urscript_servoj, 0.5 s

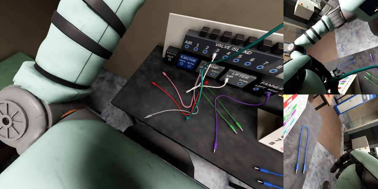R joints 135 74 -134 107 -110 137 -82, 356 -352 263, -30 17 -94, -50 -87 0, 12, tips 15 22 90, 14 57 92, 5 37 62. L joints 126 17 -39 49 158 -126 -22, 393 -125 531, 37 -16 -91, 72 68 17, 2, tips 15 -27 90, 16 -47 91, 6 -38 53. Torso joints 274. Base. Head 30 56. Camera 101 34 534, 40 28 -87, 50 -87 -5
servoj([2.3600, 1.2976, -2.3372, 1.8598, -1.9113, 2.3841, -1.4346]) # right
rq_move(216) # right
set_thumb([0.015, 0.022, 0.090]) # right
set_index([0.014, 0.057, 0.092]) # right
set_middle([0.005, 0.037, 0.062]) # right
servoj([2.1945, 0.2954, -0.6863, 0.8607, 2.7543, -2.2052, -0.3829]) # left
rq_move(247) # left
set_thumb([0.015, -0.027, 0.090]) # left
set_index([0.016, -0.047, 0.091]) # left
set_middle([0.006, -0.038, 0.053]) # left
set_torso([0.274])
set_base([0.000, 0.000, 0.0000])
set_head([0.5220, 0.9772])

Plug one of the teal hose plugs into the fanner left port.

servoj([2.3549, 1.2957, -2.3340, 1.8595, -1.9091, 2.3815, -1.4309]) # right
set_thumb([0.014, 0.022, 0.091]) # right
set_index([0.014, 0.058, 0.091]) # right
servoj([2.2837, 0.1976, -0.6269, 0.5924, 2.6758, -2.2803, -0.4071]) # left
rq_move(255) # left
set_thumb([0.017, -0.043, 0.081]) # left
set_index([0.019, -0.033, 0.081]) # left
set_torso([0.276])
set_base([0.000, 0.000, -0.0001])
